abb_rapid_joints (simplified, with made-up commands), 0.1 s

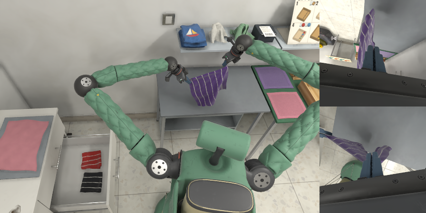R joints 135 39 -107 107 -61 75 21, 703 -79 1153, 23 22 -95, 69 -73 -1, 2. L joints 132 54 -120 121 130 -46 -27, 659 121 1014, 13 -63 -77, 98 20 0, 2. Torso joints 456. Base. Camera -419 222 2120, 61 5 -79, 12 -99 3
T_ROB_R: MoveAbsJ [134.5,39.2,-106.9,106.6,-60.9,75.1,20.5], v10, fine, tool0;
T_ROB_R: g_MoveTo 1.9;
T_ROB_L: MoveAbsJ [132.4,53.9,-120.3,120.9,130.0,-45.7,-27.4], v10, fine, tool0;
T_ROB_L: g_MoveTo 2.3;
Set_torso [456.5];
Set_base [0.0,0.0,0.0];

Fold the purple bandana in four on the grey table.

T_ROB_R: MoveAbsJ [135.8,38.0,-109.1,106.7,-61.7,75.0,29.7], v100, fine, tool0;
T_ROB_R: g_MoveTo 3.4;
T_ROB_L: MoveAbsJ [133.6,53.3,-120.6,119.7,129.8,-49.5,-27.0], v80, fine, tool0;
T_ROB_L: g_MoveTo 0.0;
Set_base [0.0,-0.1,0.0];
